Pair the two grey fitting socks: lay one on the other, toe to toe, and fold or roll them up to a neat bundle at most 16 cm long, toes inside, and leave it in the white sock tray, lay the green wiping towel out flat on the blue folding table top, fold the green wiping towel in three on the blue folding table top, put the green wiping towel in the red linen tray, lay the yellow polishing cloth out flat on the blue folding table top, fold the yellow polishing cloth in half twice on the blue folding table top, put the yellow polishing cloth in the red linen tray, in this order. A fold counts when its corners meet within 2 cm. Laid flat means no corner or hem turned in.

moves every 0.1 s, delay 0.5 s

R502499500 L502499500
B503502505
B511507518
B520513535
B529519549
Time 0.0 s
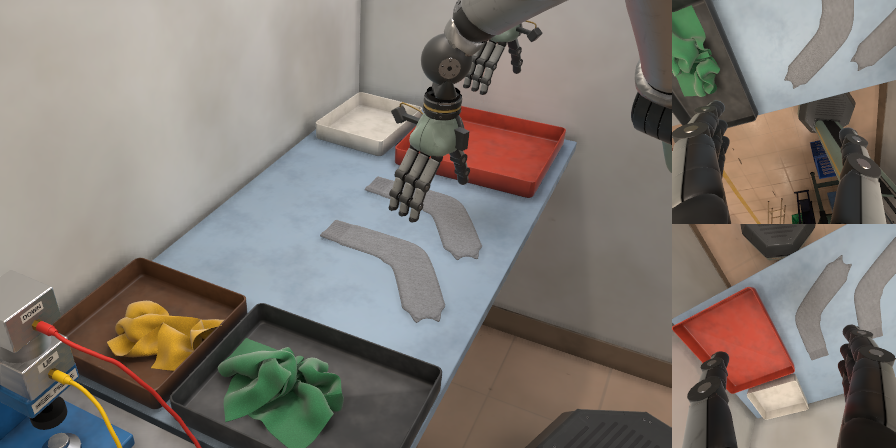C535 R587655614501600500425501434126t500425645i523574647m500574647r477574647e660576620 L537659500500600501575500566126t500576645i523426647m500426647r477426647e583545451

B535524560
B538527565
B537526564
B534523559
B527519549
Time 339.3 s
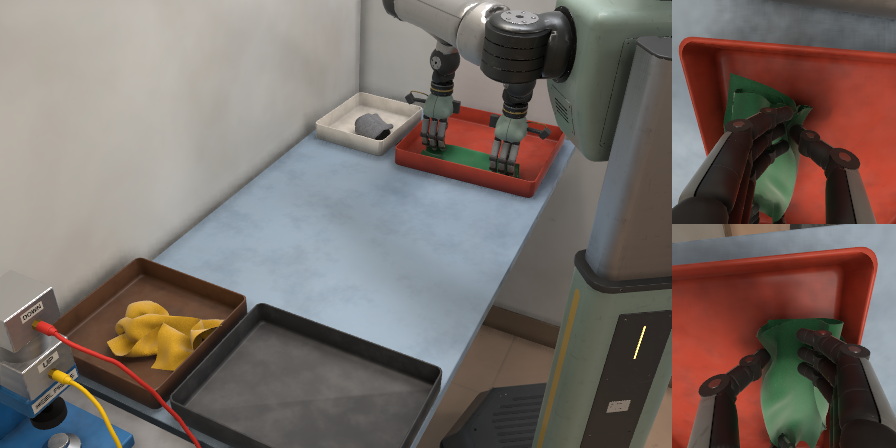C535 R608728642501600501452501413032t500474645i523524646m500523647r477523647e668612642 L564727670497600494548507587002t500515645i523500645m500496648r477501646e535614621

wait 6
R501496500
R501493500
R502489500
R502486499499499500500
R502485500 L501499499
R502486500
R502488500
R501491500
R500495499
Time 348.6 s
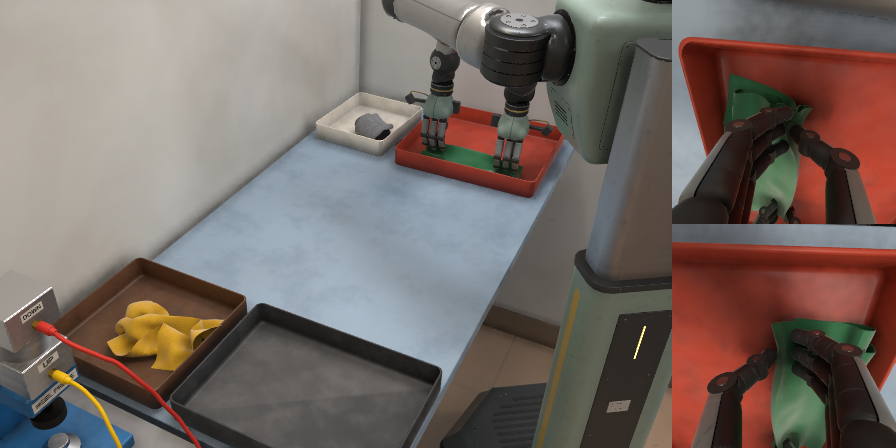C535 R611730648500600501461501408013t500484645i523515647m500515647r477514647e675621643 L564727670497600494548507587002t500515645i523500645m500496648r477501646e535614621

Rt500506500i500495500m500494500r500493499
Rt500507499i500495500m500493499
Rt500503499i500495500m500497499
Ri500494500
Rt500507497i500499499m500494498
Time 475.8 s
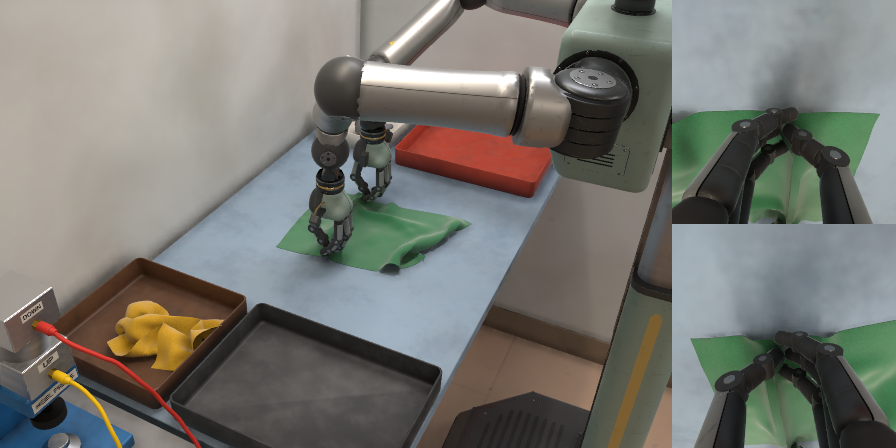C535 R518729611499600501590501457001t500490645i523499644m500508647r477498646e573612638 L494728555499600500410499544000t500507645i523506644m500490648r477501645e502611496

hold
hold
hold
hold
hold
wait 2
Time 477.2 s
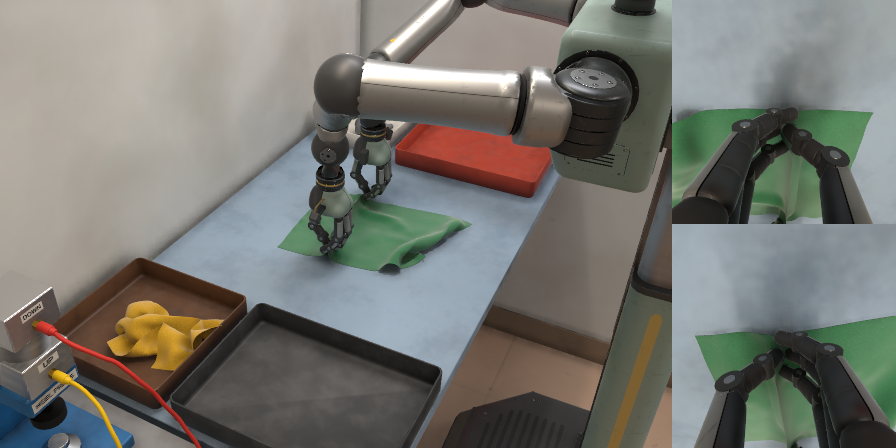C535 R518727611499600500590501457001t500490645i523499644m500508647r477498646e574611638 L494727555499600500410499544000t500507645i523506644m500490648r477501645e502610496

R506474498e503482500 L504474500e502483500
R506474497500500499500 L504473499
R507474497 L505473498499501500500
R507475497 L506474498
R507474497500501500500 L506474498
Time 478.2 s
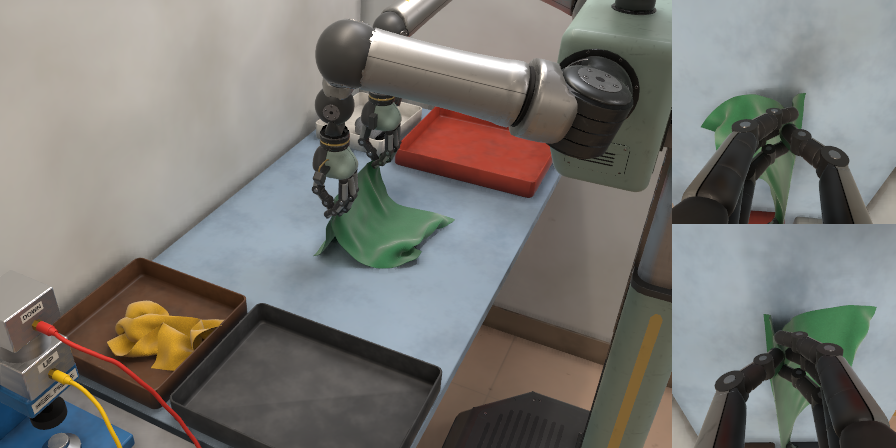C535 R523702609499600500590501456000t500490645i523499644m500509647r477498645e580594643 L497701555500600499410500544000t500506645i523506644m500489648r477502645e503594490

R507473497 L507473498e505484497
R508473497 L507473498500501500500
R508474498 L507474498
R508474497500501499500e507484497 L507474497
R507474497e507479494 L506474497e509481497
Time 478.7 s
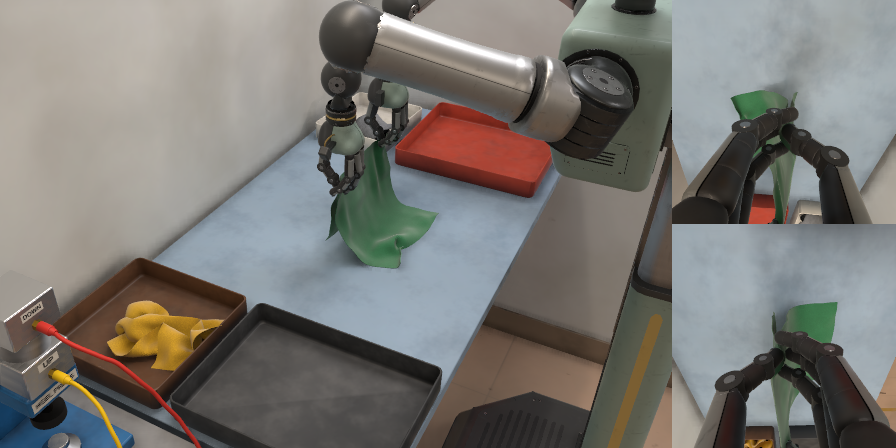C535 R527687608499600501590501456000t500490645i523499644m500509647r477498645e585586644 L500687554500600499411500545000t500506645i523506644m500489648r477502645e505586487

R507473497e509476493 L506473497500501499500e512475498
R508473498 L506473497
R507474499500501500500 L505473498500501500500
R506475499e510481494 L505475500
R506476499500501500500e511477491 L504476501500501500500e511482502
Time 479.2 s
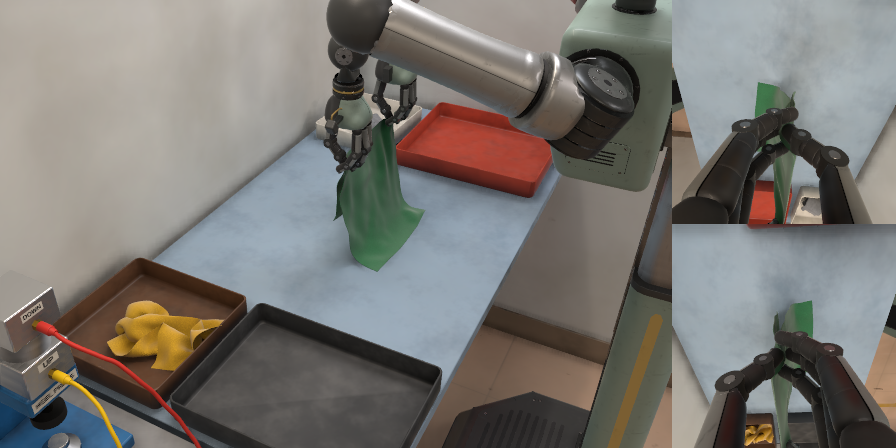C535 R530672607500600501589501454000t500490645i523499644m500509647r477498645e591576644 L503672553500600499411500545000t500506645i523506644m500489648r477502645e508577483

R506480499 L504480500
R505485499500501500500 L504485500500501500500e509486503
R503492499 L503492500
L501497500
hold
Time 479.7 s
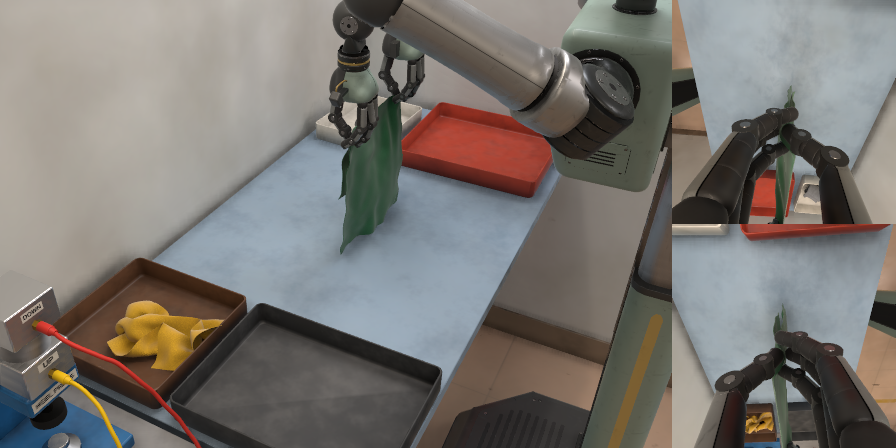C535 R533659606499600501588501453000t500490645i523499644m500509647r477498645e597565641 L505659553500600500412500547000t500506645i523506644m500489648r477502645e514567482

hold
hold
hold
hold
hold
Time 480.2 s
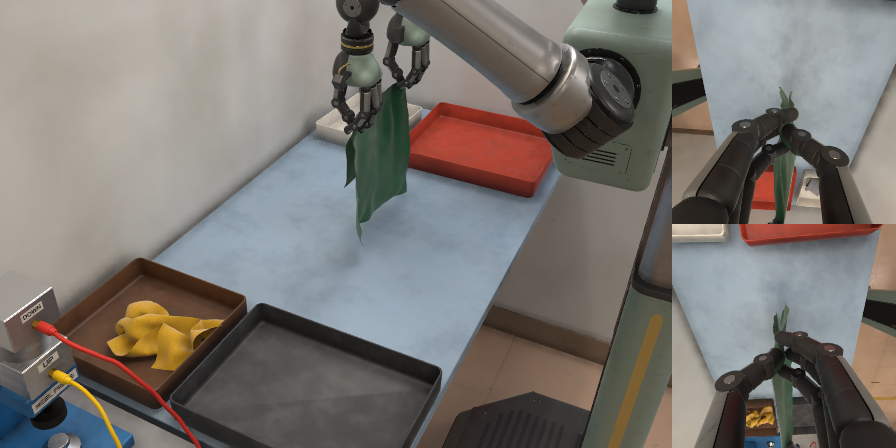C535 R535654606499600501588501452000t500490645i523499644m500509647r477498645e599563640 L506654553500600499412500548000t500506645i523506644m500489648r477502645e516563482

hold
hold
hold
hold
hold
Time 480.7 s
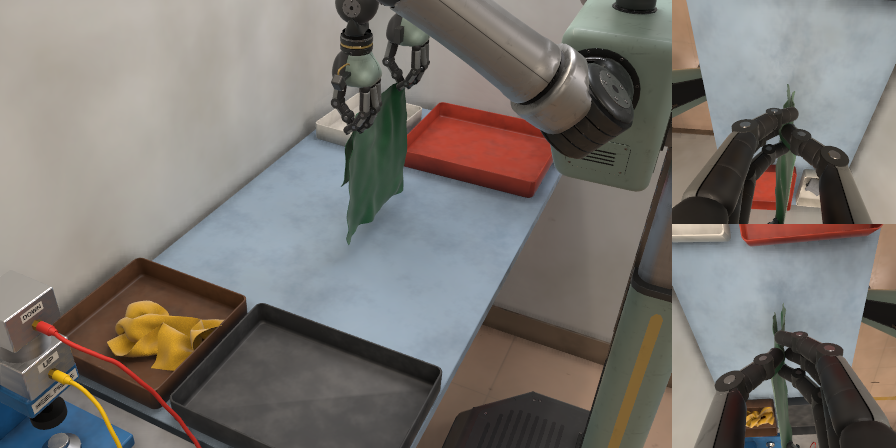C535 R535654606500600501588501452000t500490645i523499644m500509647r477498645e599563640 L506654553500600500412500548000t500506645i523506644m500489648r477502645e516563481

hold
hold
hold
hold
hold
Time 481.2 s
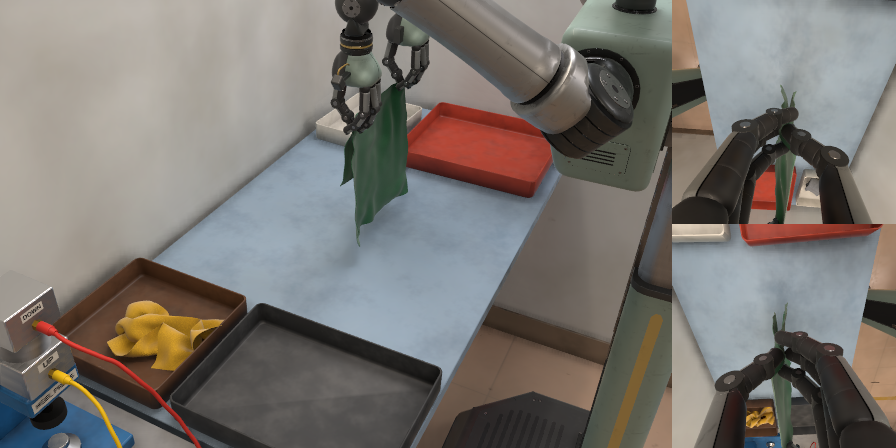C535 R535654606500600501588501452000t500490645i523499644m500509647r477498645e599563640 L506654553500600500412500548000t500506645i523506644m500489648r477502645e516563482

hold
hold
R502503500 L501502499
R502508501 L501507499
R502512501 L502511498
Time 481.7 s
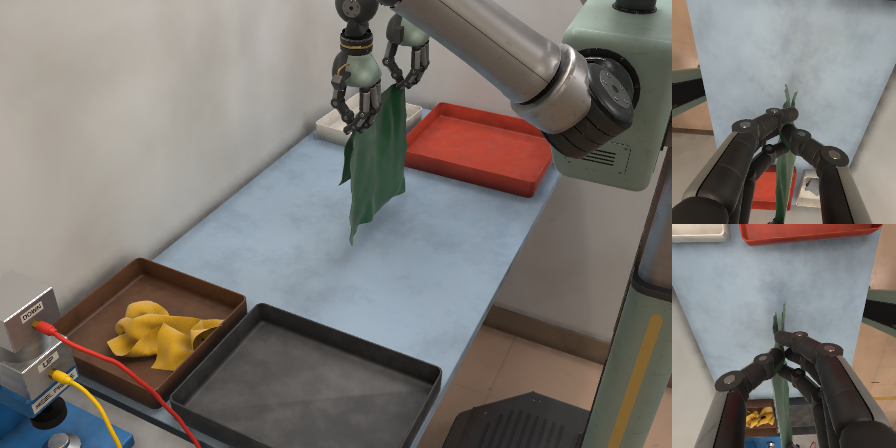C535 R535654606500600501588501452000t500490645i523499644m500509647r477498645e599563640 L506654553500600500412500548000t500506645i523506644m500489648r477502645e516563482

R503515500 L504514497
R507514497 L508513495
R512511494 L511511494500500501500
R515509493 L514509493
R515507492e502502502 L516508492
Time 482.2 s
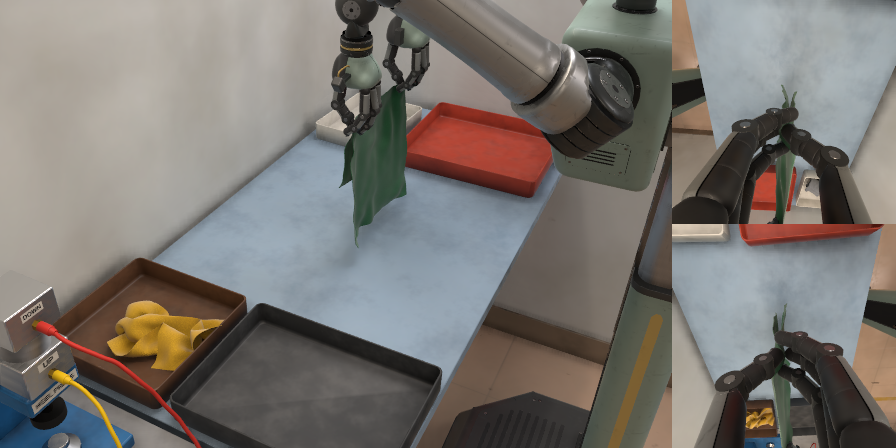C535 R535656606499600501588501452000t500490645i523499644m500509647r477498645e598565641 L506656553500600500412500548000t500506645i523506644m500489648r477502645e515564482

R514507492 L516507492
R514508493 L514507492
R514509493 L513508492
R514509493 L513509492
R513510493 L513510492
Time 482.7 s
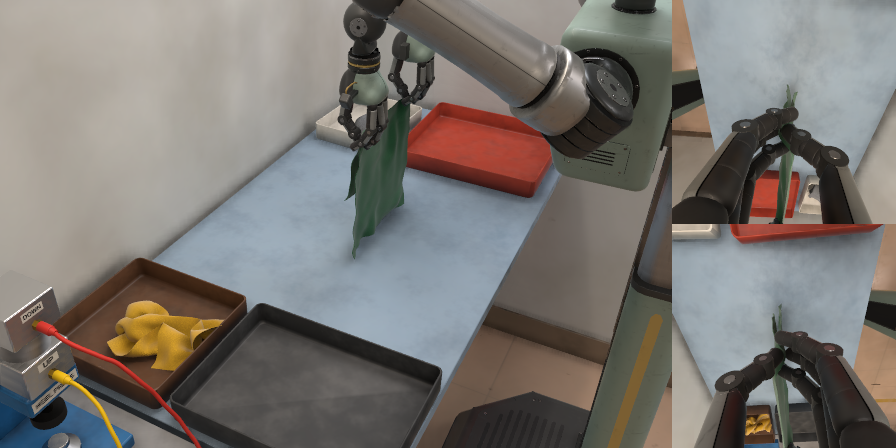C535 R540663604500600501588501452000t500490645i523499644m500509647r477498645e598567644 L511663550499600499412500548000t500506645i523506644m500489648r477502645e513567480

R513511494 L513510493e498503500
R513511494 L512511493
R513511495 L511511492
R512511495 L511512492
R512512494 L512512493
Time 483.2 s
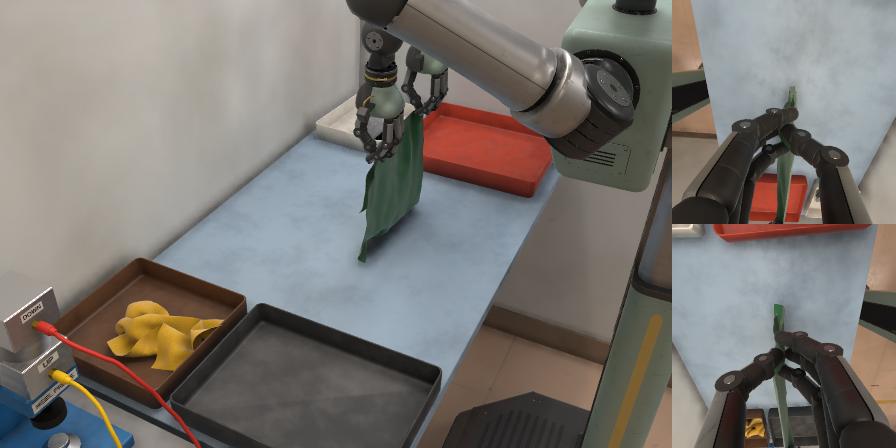C535 R547668600499600501588501452000t500490645i523499644m500509647r477498645e599570646 L518668546499600499412500548000t500506645i523506644m500489648r477502645e512569477

R512512494 L512513494
R512511494e496503499 L511513495
R510510495 L509510496
R507507496 L507506496
L504503497
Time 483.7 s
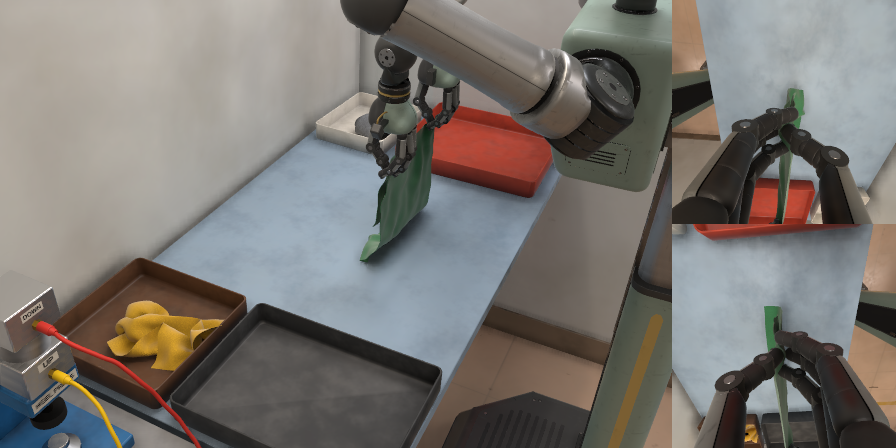C535 R553675597499600501588501452000t500490645i523499644m500509647r477498645e598573647 L524674542499600500412500548000t500506645i523506644m500489648r477502645e511572477

R502501499
R501500500
hold
hold
hold
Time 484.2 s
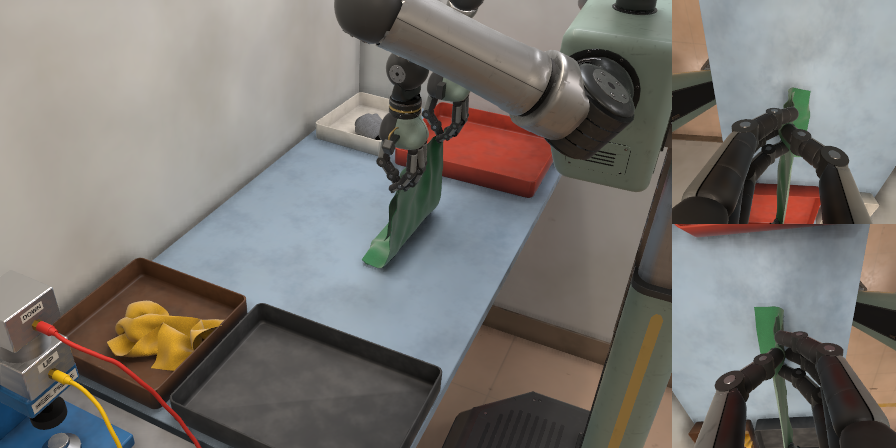C535 R557680594499600501588501452000t500490645i523499644m500509647r477498645e596574647 L529680540500600499412500548000t500506645i523506644m500489648r477502645e509575478

hold
hold
hold
R504502498 L504502498
R506505497500501500500 L507506497500500499500
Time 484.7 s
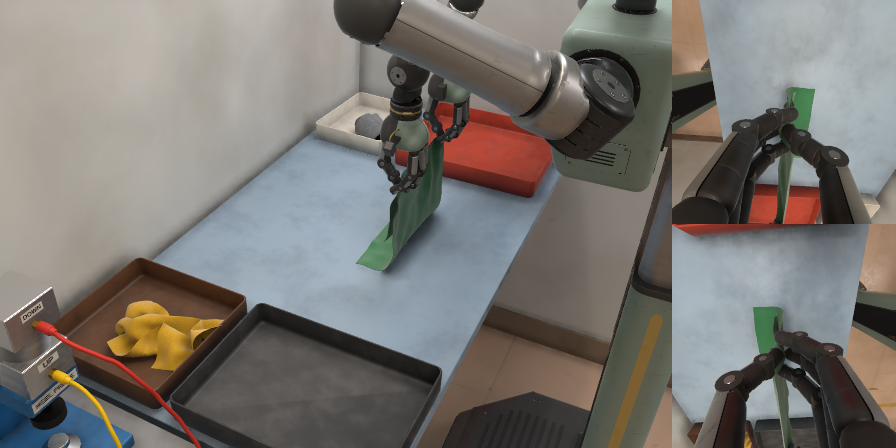C535 R557681594500600501588501452000t500490645i523499644m500509647r477498645e596575647 L529680540500600499412500548000t500506645i523506644m500489648r477502645e509575478

R509509496500501499500 L510510496499500499500
R512513494 L512512495499500499500
R514514494499500499500 L513513495499500498500e497506507
R514514495499500499500 L513513495
R513513495499500498500 L513514494499500498500
R512513494499500498500 L512514493499500498500
R511513494499500498500 L512514493499500498500
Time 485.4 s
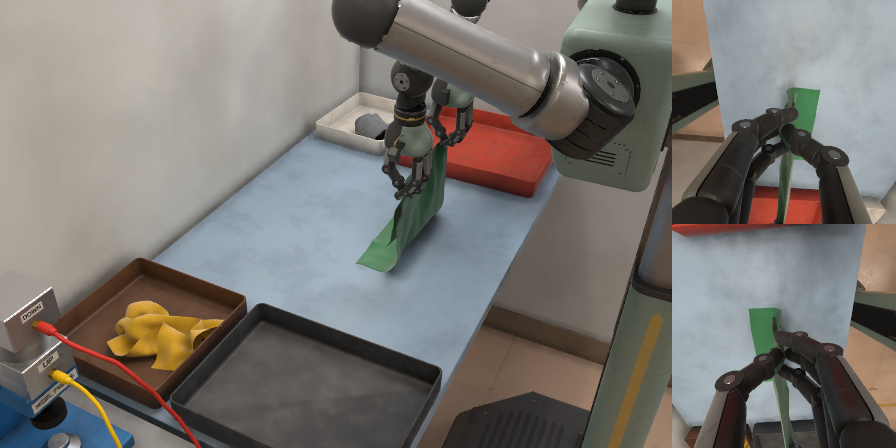C535 R561685592501600501587500451000t500490645i523499644m500509647r477498645e594577647 L532684539501600498412502548000t500506645i523506644m500489648r477502645e508577480

R512514494499500497500 L513514494499500497500
R513514494498500497500 L513513494499500497500
R512513495498500498500 L513513494499500498500
R510510496 L511510495499500498500
R508508496500500499500 L508507496
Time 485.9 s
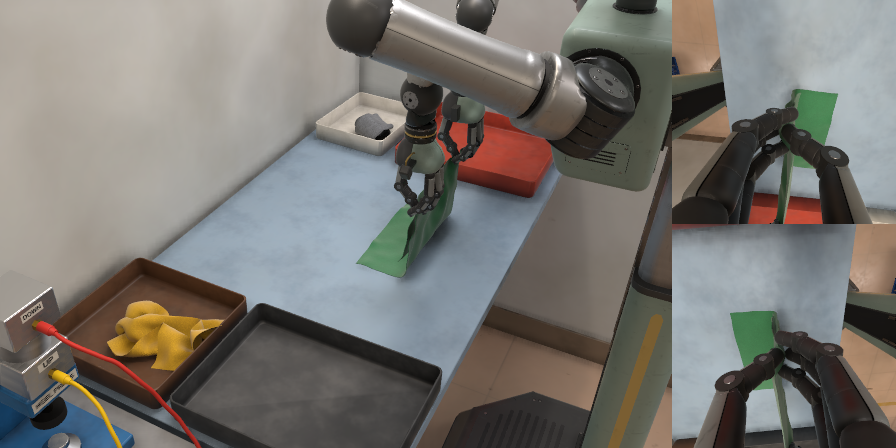C535 R567692589504600498587496452000t500490645i523499644m500509647r477498645e591582648 L539692535505600496412506548000t500506645i523506644m500489648r477502645e506582483

hold
hold
R501499500
hold
hold
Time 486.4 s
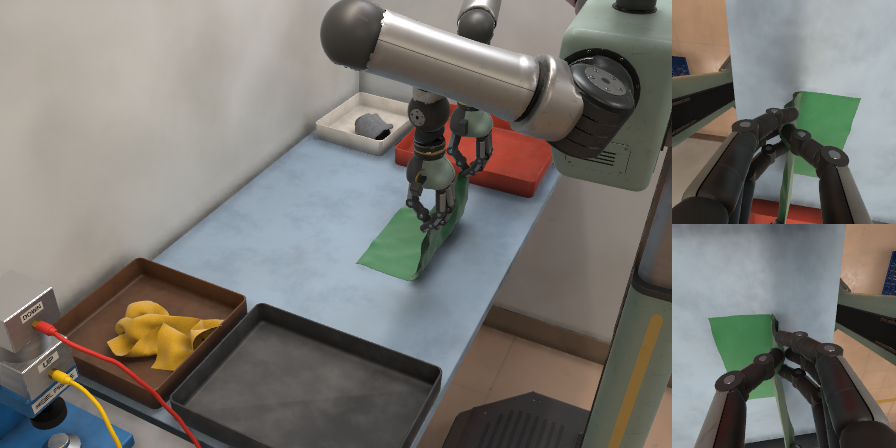C535 R572699587508600496587492452000t500490645i523499644m500509647r477498645e588588648 L544699533509599495413510548000t500506645i523506644m500489648r477502645e504587485

hold
hold
R498500501e501498500 L498500501
R496501503499500499500 L494501504
R493502505 L490502506499500500500
R489503507 L488504507e500500505
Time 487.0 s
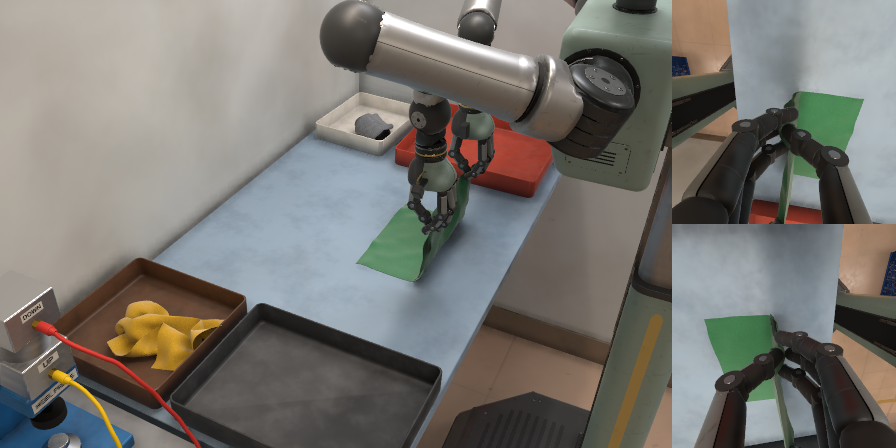C535 R573699587508600496587491452000t500490645i523499644m500509647r477498645e588588648 L545699533509599495413510548000t500506645i523506644m500489648r477502645e504588485

R487505508499500499500 L487505507499500499500
R486506508499500498500 L486506507
R486506508499500498500 L486507506499500498500
R487506507498500497500 L487507506498500496500
R487508506498500496500 L487508507498500496500
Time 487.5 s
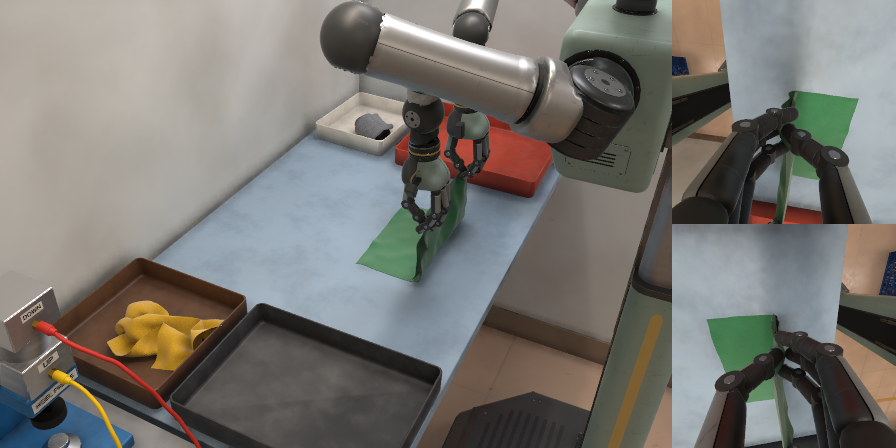C535 R568701589509599495587490452000t500490645i523499644m500509647r477498645e589589648 L540700536509599494413511548000t500506645i523506644m500489648r477502645e504588486

R487509506498500496500 L488509507498500496500
R487509506498500496500 L487509506498500495500
R488509506497500495500e491506494 L488510506498500495500
R489510506497500495500 L489510506498500496500
R489510507498500495500 L489511506497500495500
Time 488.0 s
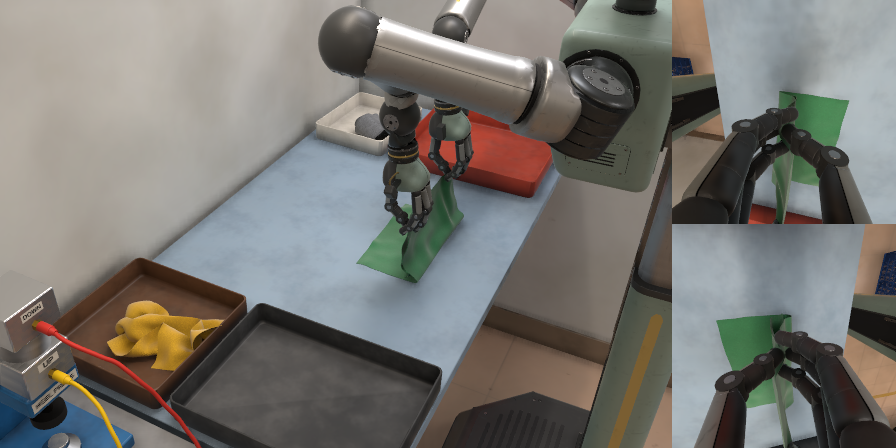C535 R561705594515598492586483453000t500490645i523499644m500509647r477498645e588592649 L532705540515598490414518547000t500506645i523506644m500489648r477502645e503591488

R490511507498500495500 L488512506497500495500
R490512506497500495500 L488512506497500495500
R490512505497500495500 L489512506497500495500
R489511506497500495500e489517492 L490511506497500495500
R490512506497500494500e488522491 L490511505497500494500e501520515
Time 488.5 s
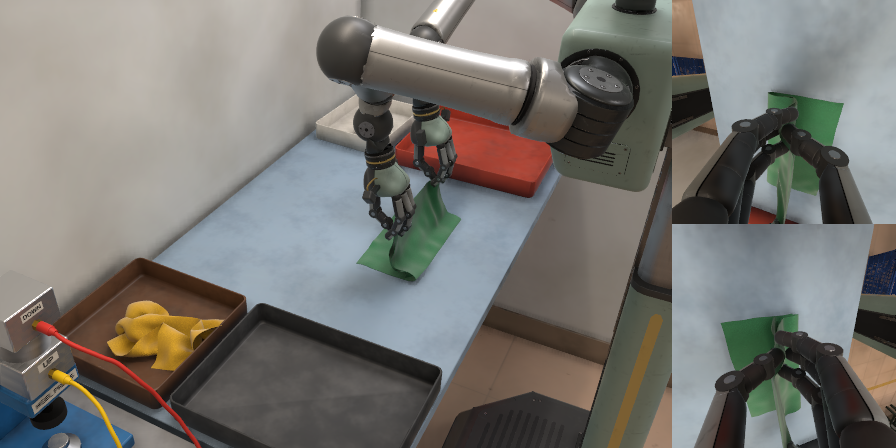C535 R554711597525596487584472454000t500491645i523499644m500509647r477498645e583596646 L525711544525596485416529546000t500506645i523506644m500489648r477502645e503597493

R490513506497500494500 L490512505497500493500
R489513505497500494500 L491513505496500493500
R489512505497500493500e483521482 L490512505496500494500
R491513506497500493500 L491512505496500494500
R491513506496500493500 L491512505496500493500
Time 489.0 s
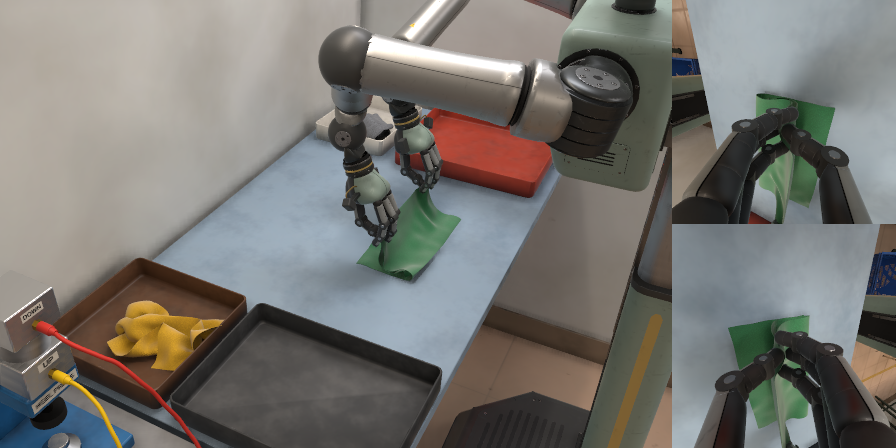C535 R549717600534592481581461456000t500491645i523499644m500509647r477498645e577605642 L520717547534592480420539545000t500506645i523506644m500489648r477502645e504604502

R491513506496500492500 L490512505496500493500
R491513506496500492500 L489513504496500493500
R492509505497500494500 L490510504497500494500e526534538
R494505503499500497500 L495506504498500497500e524534530
R498502502500500499500 L500503502
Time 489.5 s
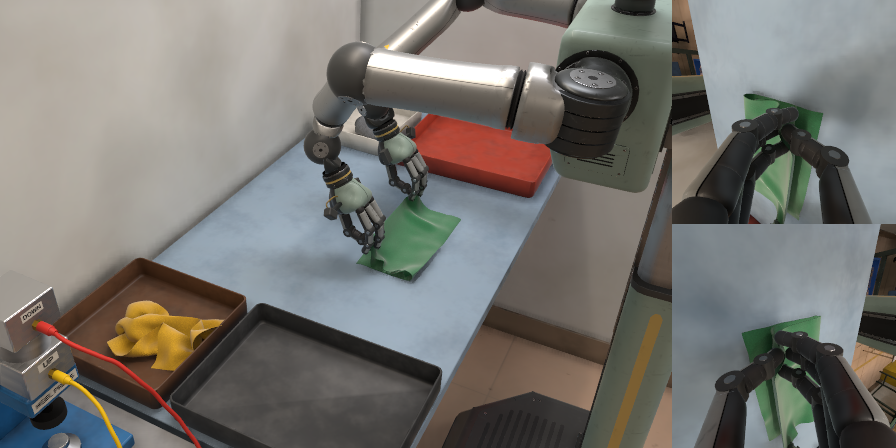C535 R543724604546585475575448459000t500491645i523499645m500509647r477498645e569615632 L514724550546585473426553541000t500506645i523506644m500489648r477502645e508614515

L502500499500500500500
hold
hold
hold
hold
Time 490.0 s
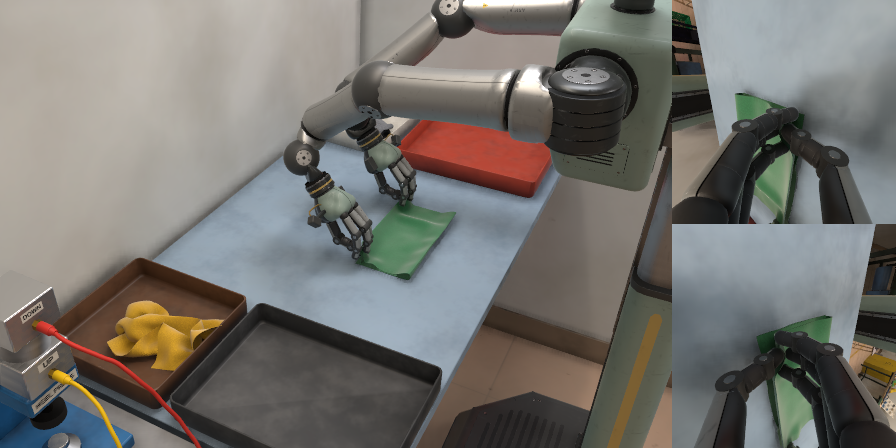C535 R539729606554579471569439462000t500491645i523499645m500509647r477498645e562623619 L510728553553579469431561538000t500506645i523506644m500489648r477501645e518628530

R503499499
L503499497
hold
hold
hold
R504497498501500501500 L504497497500499501500
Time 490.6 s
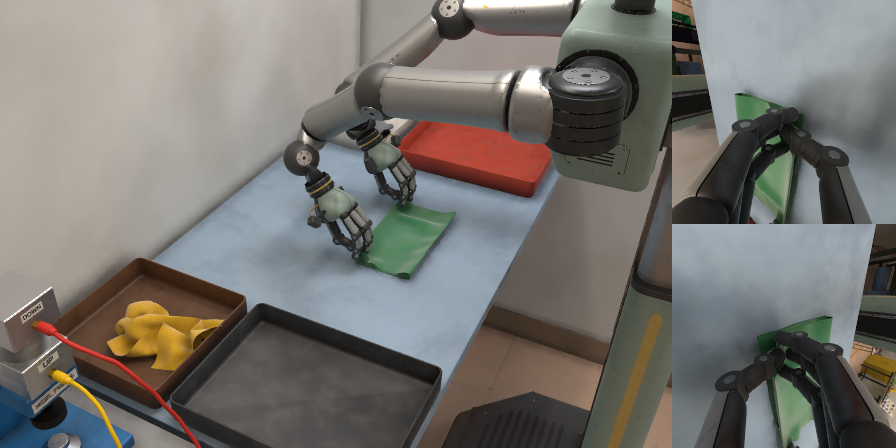C535 R539729606554579471569439462000t500491645i523499645m500509647r477498645e562623619 L510728552553579469431562538000t500506645i523506644m500489648r477501645e518628530

R506493497502500503500e506497514 L506493496501499503500
R508489496503500505500 L508489495503500505500
R510487495503500506500 L510485495504500506500
R510485495503500506500 L510484496504500506500
R509485495503500506500 L509484496503500506500
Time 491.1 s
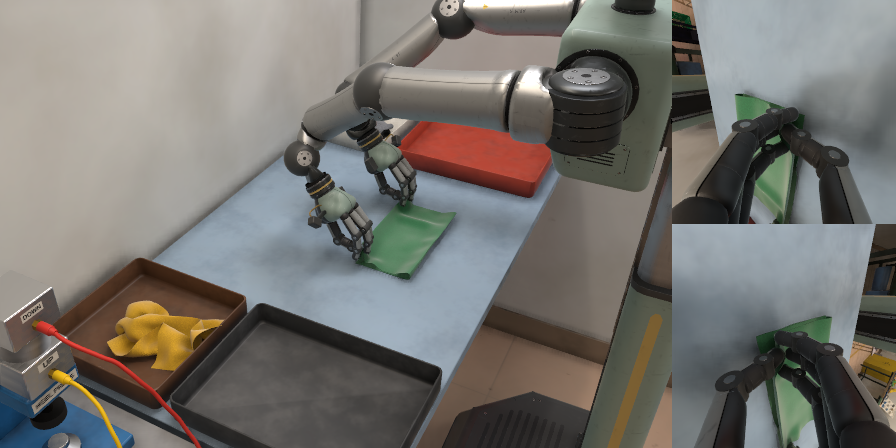C535 R539729606553580471570440462000t500491645i523499645m500509647r477498645e562622620 L510728552553579470431561538000t500506645i523506644m500489648r477501645e517627528

R509485495504501506500 L510485495503500506500e491483477
R509486495503501506500 L510485495503500506500
R509486494503500506500 L510485495503500506500
R510485494503500506500 L510486494504500506500
R511485494503500506500 L511487494504500506500
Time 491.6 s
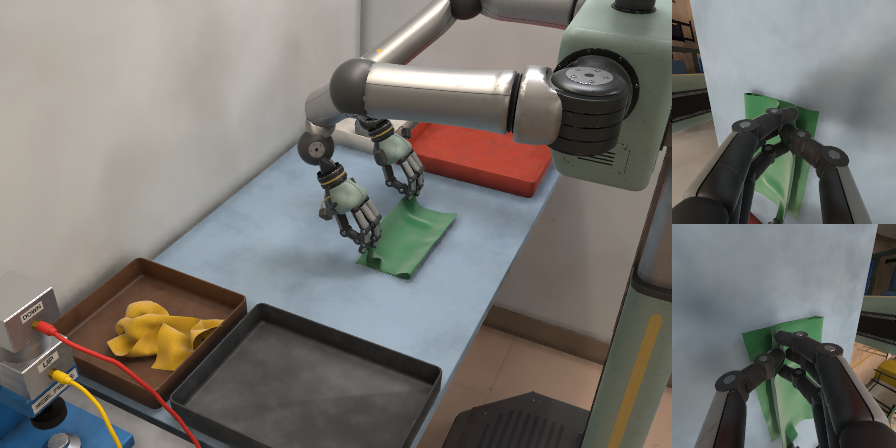C535 R544721603543587477576451458000t500491645i523499645m500509647r477498645e571615635 L515721550543587475424550542000t500506645i523506644m500489648r477502645e506618511

R511486494503500506500 L511487494503500506500
R511487494503500506500 L511487494503500506500
R512488495503500506500 L512487494503500505500
R512488494503500505500 L512487494503500505500
R512488493503500505500 L512487494503500505500
